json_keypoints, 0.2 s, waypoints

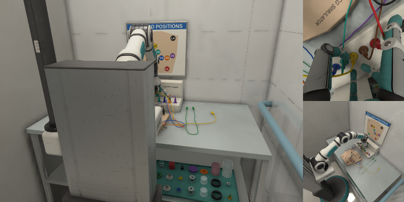R 751 61 86, 0 0 -100, 100 0 0, 40, tips 0 -28 133, 109 -35 132, 17 22 133, -16 23 133, -112 -37 129. Base. Camera -580 -251 570, 91 23 -35, 23 -97 -3
{"arm": {"points": [751.5, 61.6, 205.6, 721.4, 61.3, 85.7, 781.3, 61.2, 85.6], "thumb": [0.0, -27.9, 132.6], "index": [109.5, -35.3, 132.4], "middle": [16.6, 22.5, 133.0], "ring": [-16.3, 22.6, 132.6], "little": [-112.3, -36.7, 129.4]}, "base": [0.0, 0.0, 0.000]}

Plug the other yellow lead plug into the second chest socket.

{"arm": {"points": [751.4, 62.3, 214.4, 721.0, 62.1, 94.5, 781.4, 61.9, 94.4], "index": [111.5, -36.3, 130.4], "middle": [16.7, 22.6, 133.0], "ring": [-16.5, 23.0, 133.1], "little": [-112.4, -36.9, 129.2]}}
